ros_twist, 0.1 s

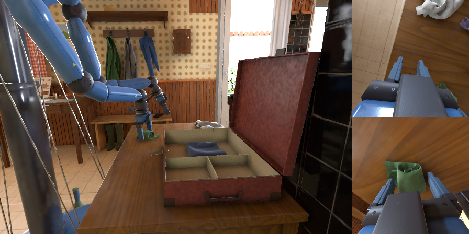R 399 176 31, 7 16 -99, -41 -90 -17, 90. L 527 392 103, 42 5 -91, 12 -99 0, 41. Base. Camera 518 -887 388, 5 97 -24, 100 -6 -2

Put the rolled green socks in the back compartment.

right_twist: {linear: {x: 0.004, y: 0.000, z: -0.019}, angular: {x: 0.00, y: 0.00, z: 0.00}}
right_gripper: {position: 0.090}
left_twist: {linear: {x: 0.000, y: 0.000, z: 0.000}, angular: {x: 0.00, y: 0.00, z: 0.00}}
left_gripper: {position: 0.041}
cmd_vel: {linear: {x: 0.000, y: 0.000}, angular: {z: 0.00}}
